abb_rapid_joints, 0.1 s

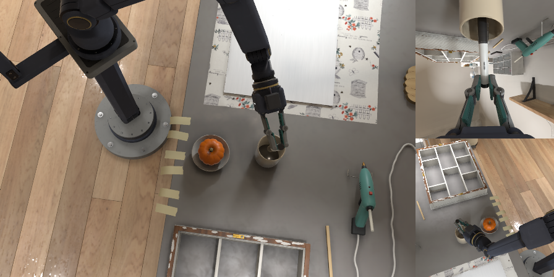R joints -54 54 -13 105 -98 48 158, 601 208 189, 84 -33 -43, 37 93 0, 16. Camera 727 -106 1255, -22 16 -96, 61 80 0
MoveAbsJ [-53.7,53.8,-13.4,104.9,-98.0,48.0,157.8], vmax, fine, tool0;
g_MoveTo 15.7;

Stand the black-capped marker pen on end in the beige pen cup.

MoveAbsJ [-53.1,58.3,-12.6,103.2,-100.0,48.3,161.6], vmax, fine, tool0;
g_MoveTo 0.1;
